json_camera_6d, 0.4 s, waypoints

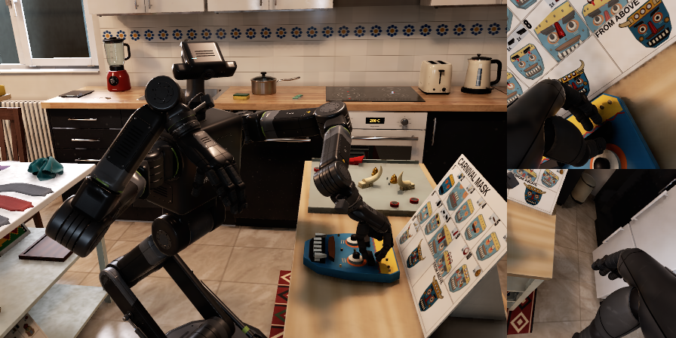R -70 56 901, 3 94 34, 82 17 -54, 96, tips 15 -12 123, 21 106 124, 4 106 125, -13 107 122, -28 104 102. L 298 214 1136, 3 94 35, -99 -2 14, 15, tips 15 -31 125, 24 -61 125, 6 -60 125, -10 -43 56, -22 -42 51. Base. Camera 651, -3 -94 -34
{"right": {"position": [-0.070, 0.056, 0.901], "rotation": [0.570, -0.296, 0.767, 0.821, 0.172, -0.544], "gripper": 0.096, "thumb": [0.015, -0.012, 0.123], "index": [0.021, 0.106, 0.124], "middle": [0.004, 0.106, 0.125], "ring": [-0.013, 0.107, 0.122], "little": [-0.028, 0.104, 0.102]}, "left": {"position": [0.298, 0.214, 1.136], "rotation": [-0.135, 0.347, -0.928, -0.990, -0.019, 0.137], "gripper": 0.015, "thumb": [0.015, -0.031, 0.125], "index": [0.024, -0.061, 0.125], "middle": [0.006, -0.060, 0.125], "ring": [-0.010, -0.043, 0.056], "little": [-0.022, -0.042, 0.051]}, "base": [0.000, 0.000, 0.000]}

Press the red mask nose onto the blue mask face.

{"right": {"position": [-0.070, 0.056, 0.901], "rotation": [0.569, -0.296, 0.767, 0.822, 0.172, -0.544], "gripper": 0.096, "thumb": [0.015, -0.012, 0.123], "index": [0.021, 0.106, 0.124], "middle": [0.004, 0.106, 0.125], "ring": [-0.013, 0.107, 0.122], "little": [-0.028, 0.104, 0.102]}, "left": {"position": [0.298, 0.196, 1.129], "rotation": [-0.135, 0.348, -0.928, -0.990, -0.020, 0.137], "gripper": 0.021, "thumb": [0.015, -0.028, 0.124], "index": [0.024, -0.064, 0.125], "middle": [0.006, -0.064, 0.125], "ring": [-0.010, -0.041, 0.063], "little": [-0.021, -0.039, 0.055]}, "base": [0.000, 0.000, 0.000]}
